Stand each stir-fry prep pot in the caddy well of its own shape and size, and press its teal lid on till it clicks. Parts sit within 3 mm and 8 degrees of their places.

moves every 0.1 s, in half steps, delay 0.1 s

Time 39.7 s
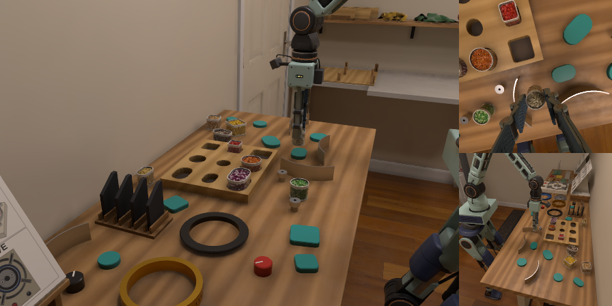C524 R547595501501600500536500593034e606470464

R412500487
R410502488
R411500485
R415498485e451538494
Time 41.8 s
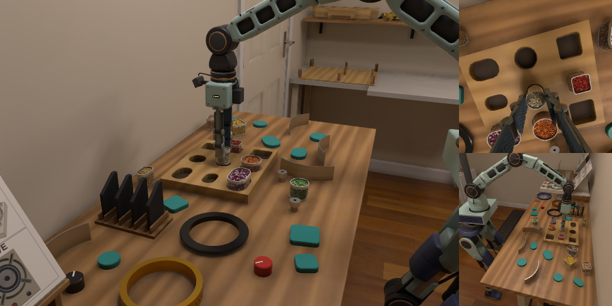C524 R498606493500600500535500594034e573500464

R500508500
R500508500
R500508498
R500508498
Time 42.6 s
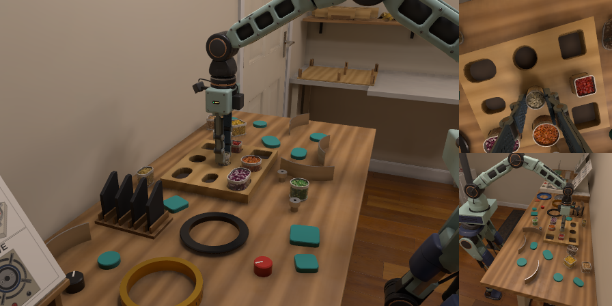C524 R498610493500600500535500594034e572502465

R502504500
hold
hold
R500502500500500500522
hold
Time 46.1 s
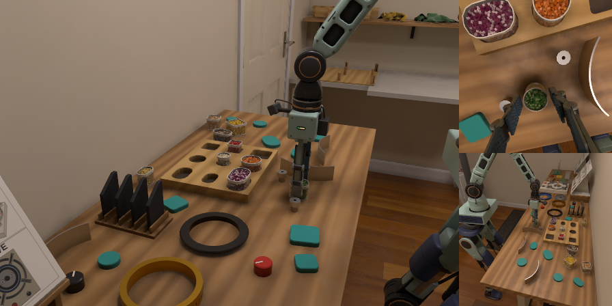C524 R544613459500600500535500594056e598474449

R500500498500500500479
hold
R500500500
hold
hold
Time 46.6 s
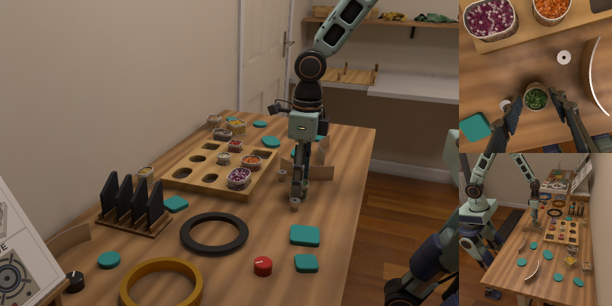C524 R544613459500600500535500594056e598474448

hold
hold
hold
hold
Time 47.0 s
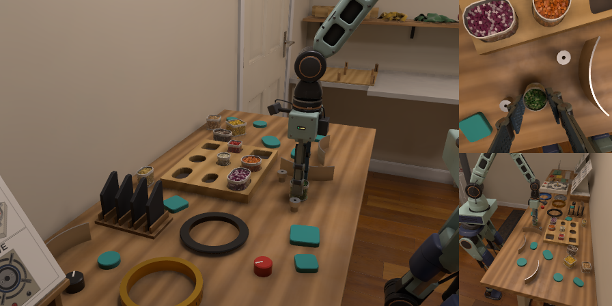C524 R544613459500600500535500594043e598474448

hold
R498482500
R496460502
R495438505
R491430509
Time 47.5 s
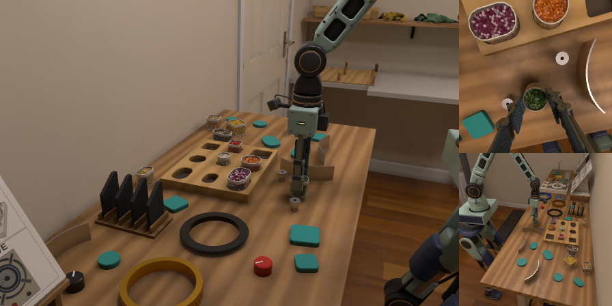C524 R544607459499600500535500593043e603470448

R472444518
R453464528
R436484538
R431494545
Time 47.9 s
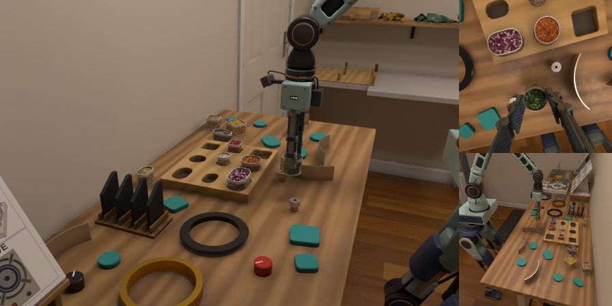C524 R536596464500600500535500594043e602471450

R428498548
R426498550
R426498550
R428496548500500502500
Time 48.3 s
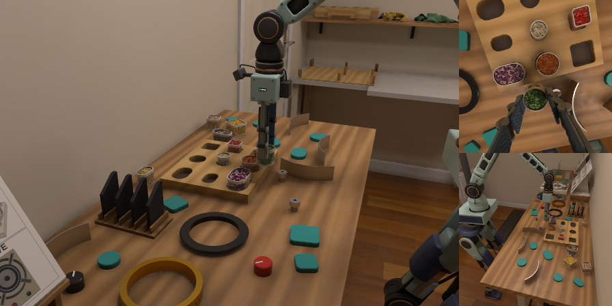C524 R522596473500600500535500594043e593477454

R425494546
R423494544
R425498546
R426500548
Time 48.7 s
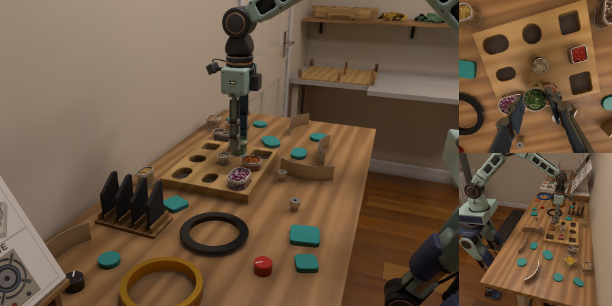C524 R504595485501600499535500594043e579491461

R424500548
R423500546
R431502541
R440504536
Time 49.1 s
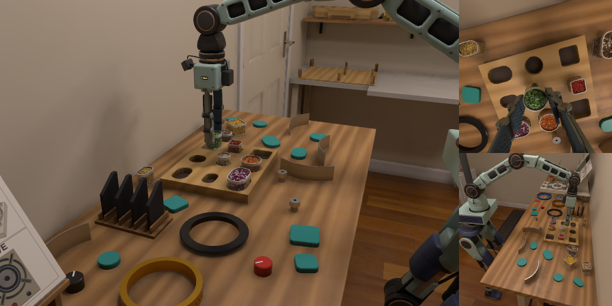C524 R487595495501600499535500594043e567511468

R457518524
R476538513
R489544506
R498538500
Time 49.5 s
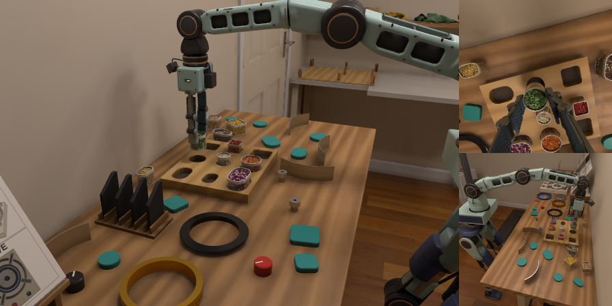C524 R480599499500600499535500594043e563525472

R502524500
R500508500
hold
hold
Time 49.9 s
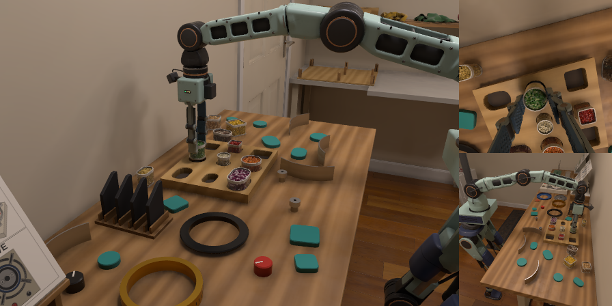C524 R480605500500600500535500594043e563526472

R500500500
R500504500
R500508502
R500510502
R500508502
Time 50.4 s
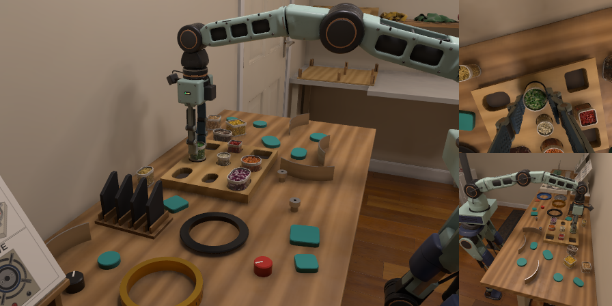C524 R480606500500600500535500594043e563526472

R500508500
R500510500
R500510500
R500510500
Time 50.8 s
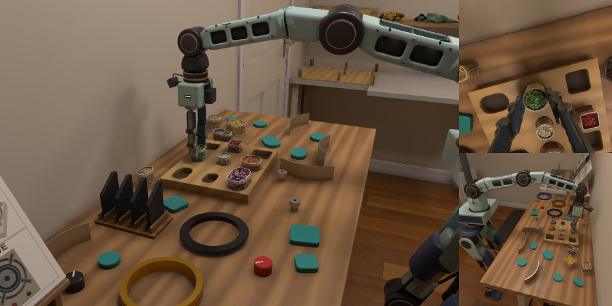C524 R480608500500600500535500594043e563527472

R500510500
R500510500
R498510500
R498510502
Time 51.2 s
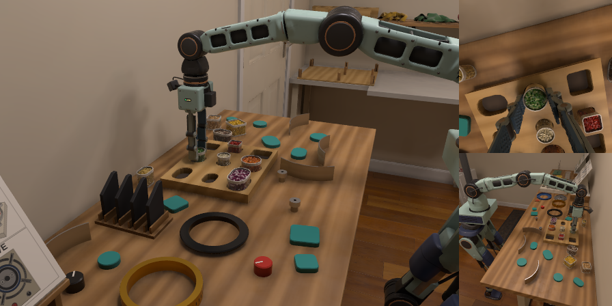C524 R480611500500600500535500594043e562528472

hold
R500502500500500500490
hold
hold
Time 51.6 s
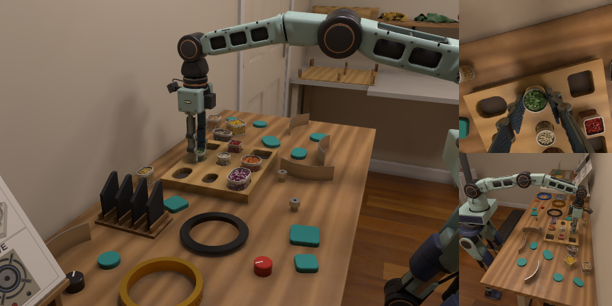C524 R480612500500600500535500594043e562529472

hold
hold
R500500500500500500522
hold
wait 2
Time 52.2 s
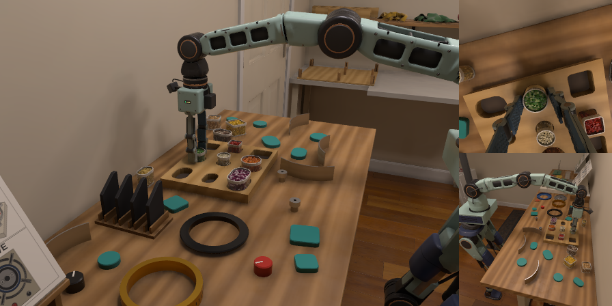C524 R480612500500600500535500594057e562529472

hold
hold
R500484500
R502466500
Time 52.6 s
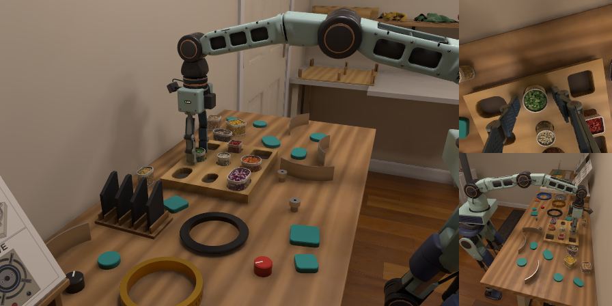C524 R480611500500600500535500594065e562529472

R503446496
R502438488500500502500
R499444476502500504500
R498458466503500506500
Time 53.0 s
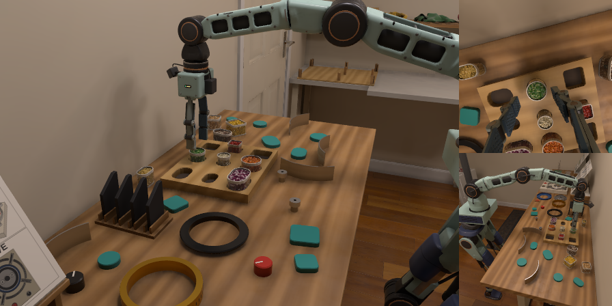C524 R480598497498600501535500594065e564519470

R498474468501500506500
R497482476501500504500
R498492488
hold
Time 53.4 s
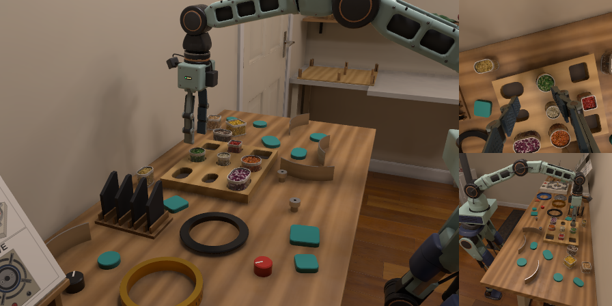C524 R479594492495600501535500594065e566513466

R500500500
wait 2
R502500498 B501500500
R503500494 B502499499
R505500489 B504498498
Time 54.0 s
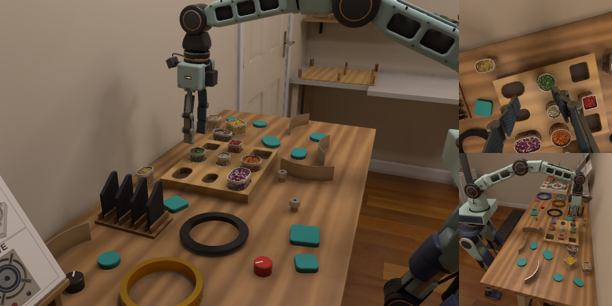C524 R479594492495600501536500593065e566512466

R508500485500498500500 B505498497
R508500481 B507497496
R511500476500498500500 B508496495
R513500476500498500500e509474477 B510496495
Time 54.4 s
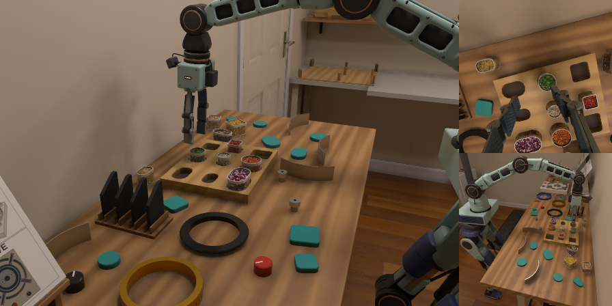C524 R479594492495600502536500593065e566507467

R515498472500498500500 B511496494
R516500468500498500500 B512495494
R518502467500496500500 B512494493
R518498465 B513494493
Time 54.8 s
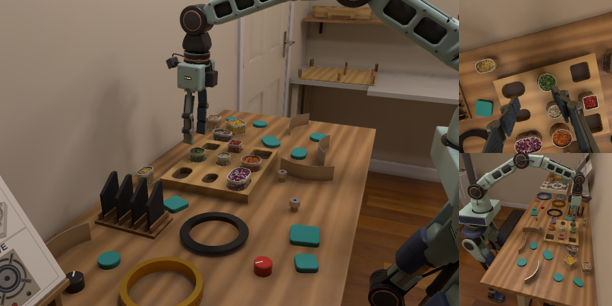C524 R479594492494600502536501593065e565502466

R519498461500498498500 B514494492
R519500459500496498500 B514494492
R521500461 B515494492
R521500461500496500500 B515494492
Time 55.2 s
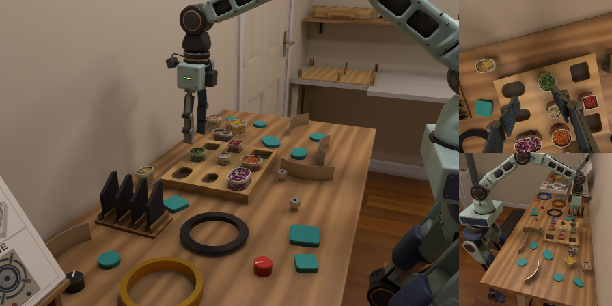C524 R479594492495600502536500593065e563495468

R519500461500496500500 B515493492
R519500461 B514493492
R519500463500498500500 B514494492
R519500463500496500500 B513495492
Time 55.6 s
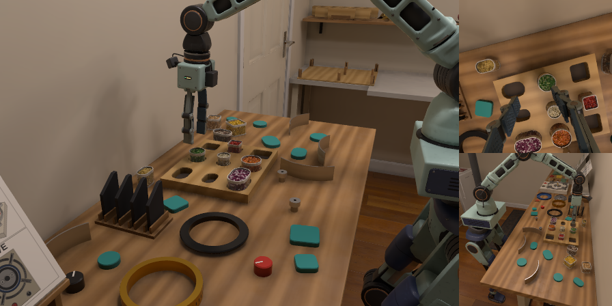C524 R479594492494600502536500593065e562490470

R517500463500496498500 B513495493
R516498468 B512494494
R515500472500498500500 B511495494
R515500474500498500500 B510496494
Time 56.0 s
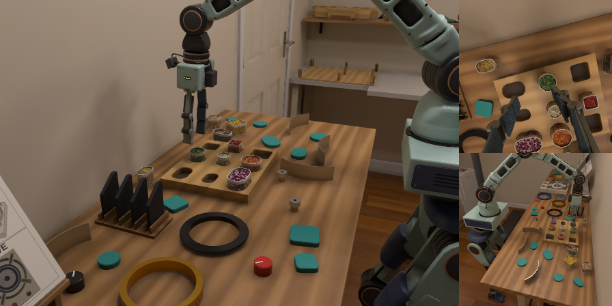C524 R479594492495600502536500593065e561487472

R513500474 B509496495
R510500481500498498500 B507497496
R508498487 B506497497
R506500487498498500500 B505498498
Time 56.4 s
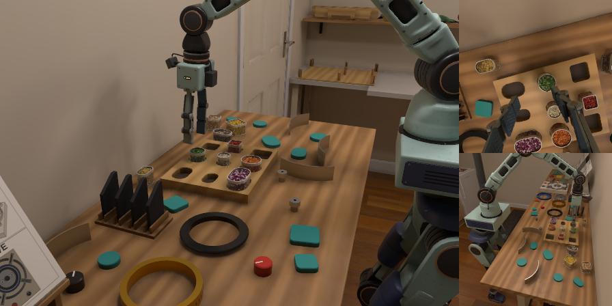C524 R479594492495600502536500593065e560484474

R503502492 B503499498
R502500498500500500500
hold
hold
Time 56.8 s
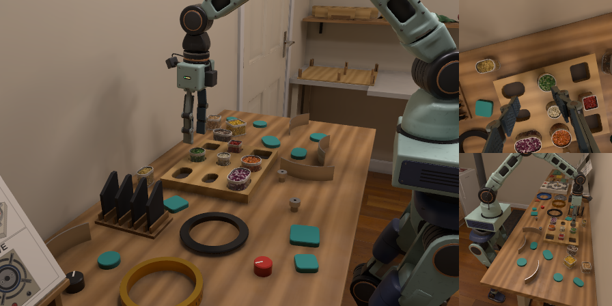C524 R479594492495600501536501593065e560484475

hold
R485504490
R469506478500500502500
R449508468502500504500
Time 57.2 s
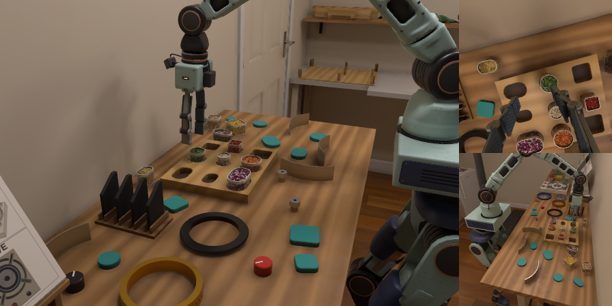C524 R477595490495600501536501593065e559485474

R437508464502502504500
R432508460502502504500
R430508459501500506500
R430508457501500508500
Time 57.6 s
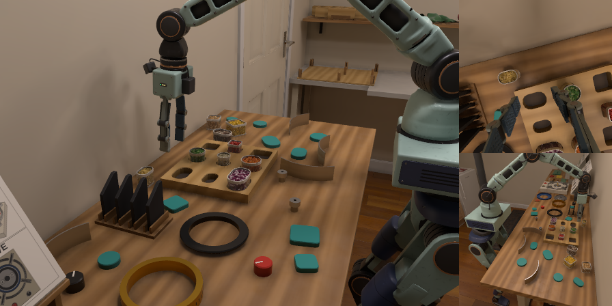C524 R462596481492600503536500593065e549495470

R434512458501502506500
R448526468502502504500
R461544481501500504500
R477554491
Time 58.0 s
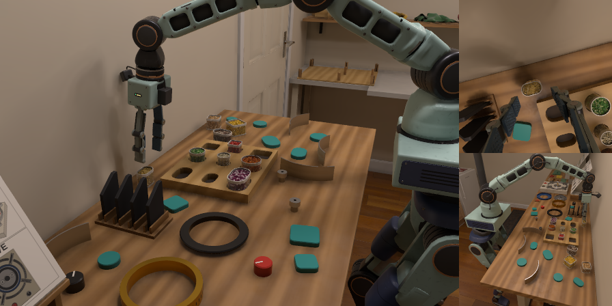C524 R450602474489599505537500593065e542508467

R488558500
R494546501500500502500
R498532500
R498516498
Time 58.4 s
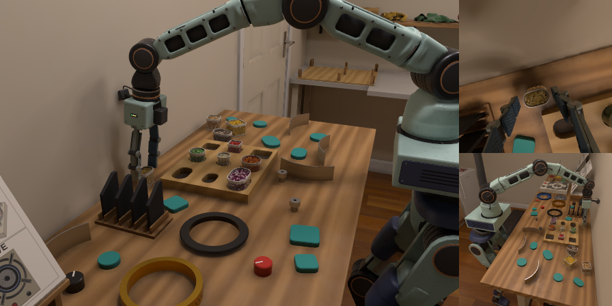C524 R448612474489599505537500593065e539514467

hold
hold
hold
R500500500500500500475
hold
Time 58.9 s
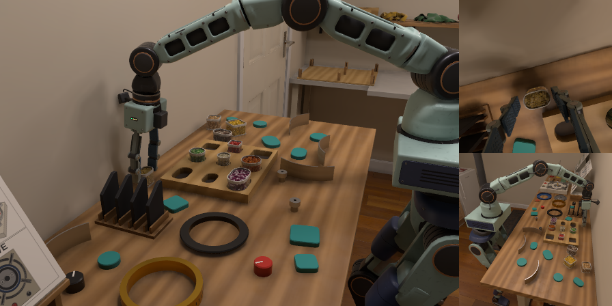C524 R448613474488599504537500593065e539514467

hold
hold
hold
hold
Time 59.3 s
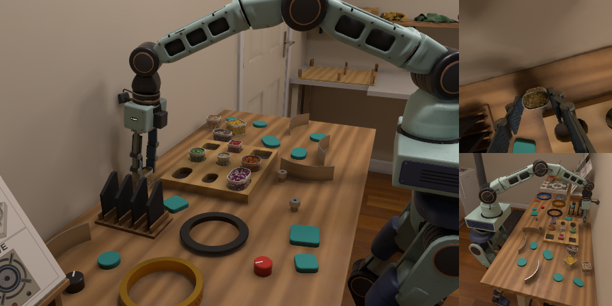C524 R448613474488599504537500593049e539514467

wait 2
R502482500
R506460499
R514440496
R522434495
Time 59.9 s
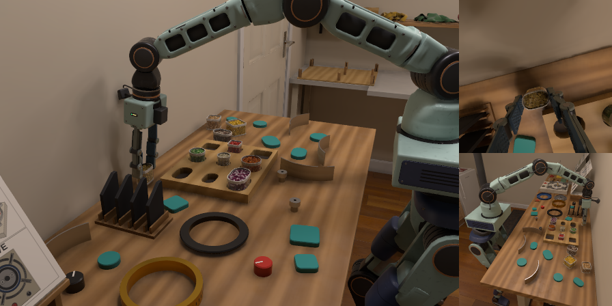C524 R448609474488599504537500593049e540511467

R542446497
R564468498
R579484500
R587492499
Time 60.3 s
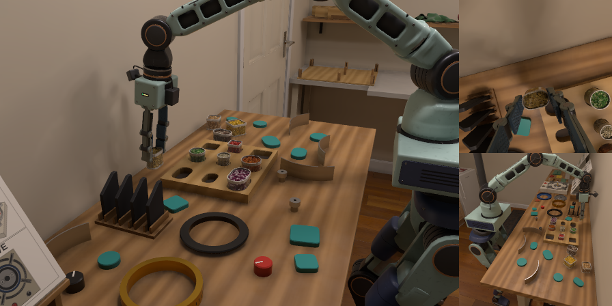C524 R457598473488599504537500593050e548497465

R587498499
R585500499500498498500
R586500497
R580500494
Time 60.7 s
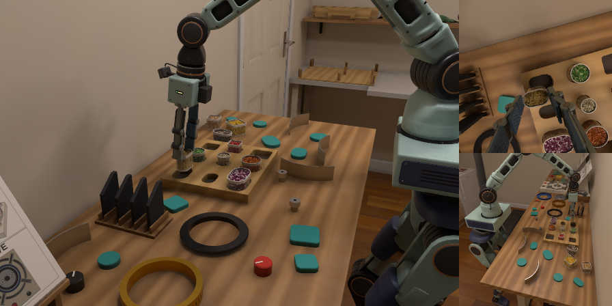C524 R476597473487599504536501593049e561483465

R558516493
R532532496
R512538498
R504534499
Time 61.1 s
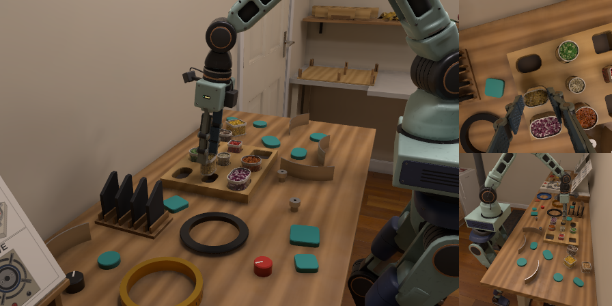C524 R489602471488599504536500593049e567478464

R500518500
hold
hold
R500500498
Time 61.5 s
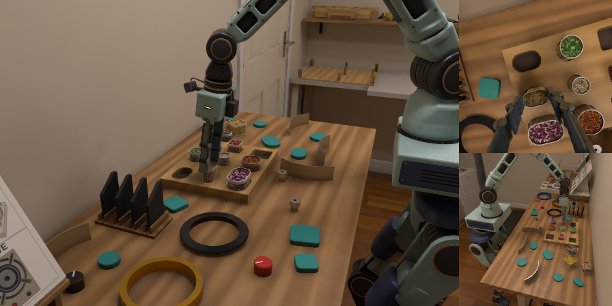C524 R490605471488599504536500593049e565479464

R499504496
R501508496502498500500
R500510498
R500510498
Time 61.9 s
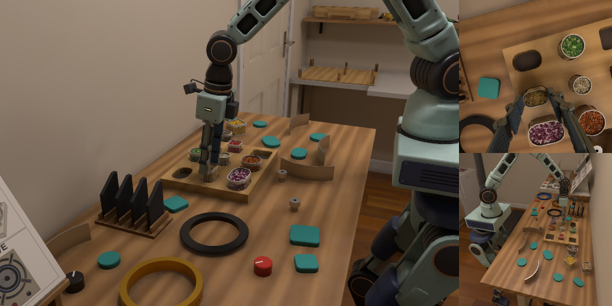C524 R490606471488599505535499594049e565480464

R500510498
R500508498498500500500
hold
R500500498500500500500
